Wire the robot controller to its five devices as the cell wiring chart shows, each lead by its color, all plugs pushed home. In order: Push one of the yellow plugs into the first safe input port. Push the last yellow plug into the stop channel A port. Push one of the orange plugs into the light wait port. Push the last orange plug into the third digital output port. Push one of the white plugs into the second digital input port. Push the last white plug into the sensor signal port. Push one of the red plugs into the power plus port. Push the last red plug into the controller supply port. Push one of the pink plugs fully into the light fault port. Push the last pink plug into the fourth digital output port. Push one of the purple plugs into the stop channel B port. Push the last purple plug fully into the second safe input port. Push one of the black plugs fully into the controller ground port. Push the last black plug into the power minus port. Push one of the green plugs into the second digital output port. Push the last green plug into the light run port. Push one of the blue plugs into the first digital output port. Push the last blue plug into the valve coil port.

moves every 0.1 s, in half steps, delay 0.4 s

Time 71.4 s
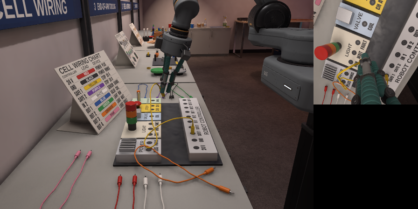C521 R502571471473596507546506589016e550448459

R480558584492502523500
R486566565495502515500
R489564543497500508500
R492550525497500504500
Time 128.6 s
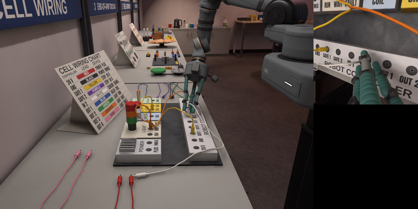C521 R529600488477581446426521564028e558485513

R500416502510498502500
R487416482514490502500
R472428459517480505500
R462450445519472505500
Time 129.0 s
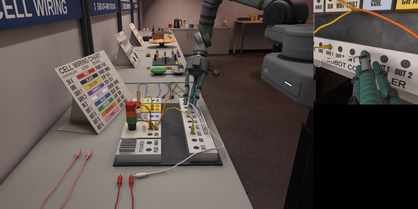C521 R531593492476581447426520564028e562479512

R461470441519470505500
R463482441517470505500
R465490444517470505500
R466494446519470507500
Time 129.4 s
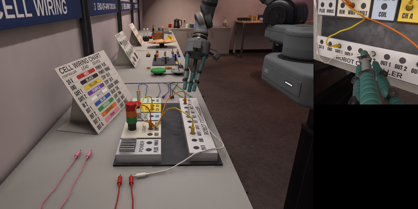C521 R528576489477586455421511561028e564461500

R466496448519470509500
R468496448519470509500
R470496447517470509500
R472498447516470511500
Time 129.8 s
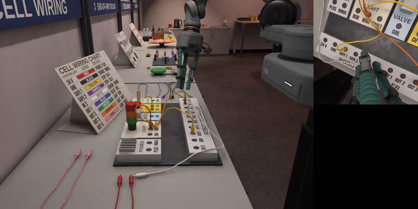C521 R520571476483592464409500542028e558453485

R472498447518470513500
R474498447518472513500
R476498448516472513500
R476498446516470513500
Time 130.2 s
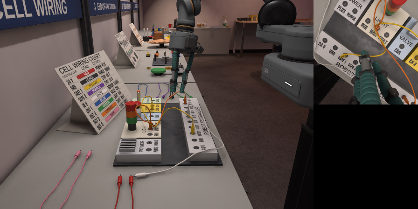C521 R513570464484595474403489519028e553449473

R476498446516470513500e503502456
R479496444514472514500
R481496442514472514500
R481496442514470514500
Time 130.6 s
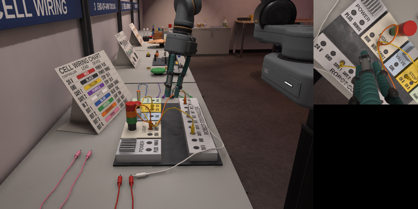C521 R507570452479596483403478495028e551447461

R477498440514470516500
R480500438514472516500
R484502439514472516500
R486508439513472518500
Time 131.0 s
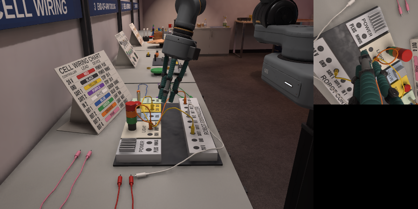C521 R503569440473596489409471470028e551447451

R490514440514470516500
R495524441514470514500
R497538445516472515500e486538439
R498548451518472515500e488548437
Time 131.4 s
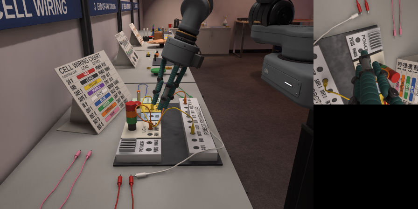C521 R499570426463593493422465448028e550448441

R501556458518472515500e484558435
R500566462516472517500
R499576467515474519500
R500576476511478518500
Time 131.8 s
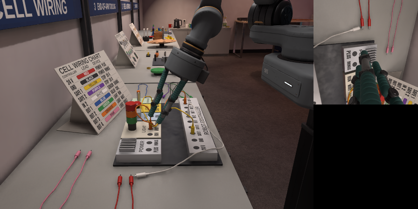C521 R497576413454588494441464428028e547455429

R501572482508484515500
R500560488502492512500
R499542494499498508500
R500522498499500504500
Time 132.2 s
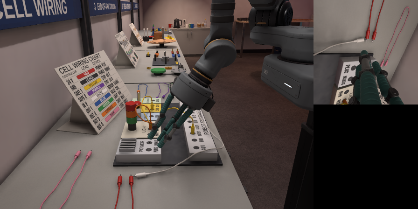C521 R497590405444583495462468413028e543471413

R502508500
hold
hold
hold
